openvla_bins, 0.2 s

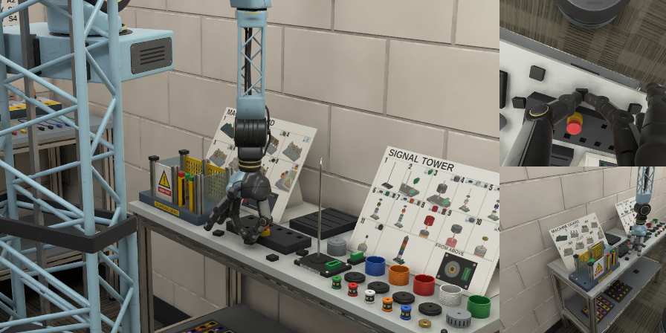R -2 176 2130, -1 96 27, -85 -15 50, 2, tips 0 -13 176, 30 112 167, 0 12 179, -30 113 167. Camera 802, 0 -96 -28

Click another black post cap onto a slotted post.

128 103 125 128 128 128 0 128 128 128 128 124 130 128 128 128 128 124 130
